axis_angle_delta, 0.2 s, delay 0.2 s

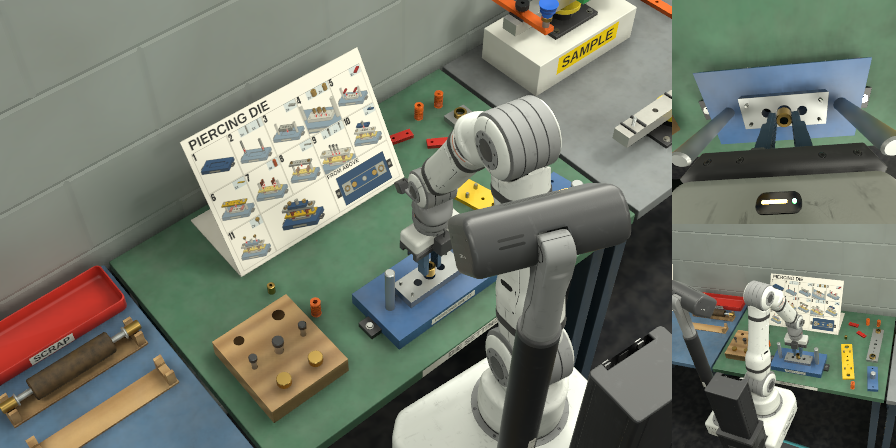R 377 -45 79, 0 0 -100, 9 -100 0, 21. Base. Camera -519 674 1556, 56 -33 -76, -55 -83 -5

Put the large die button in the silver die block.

position: 0.0 -0.1 -1.8; gripper: 1.4
base: 0.0 0.0 0.0
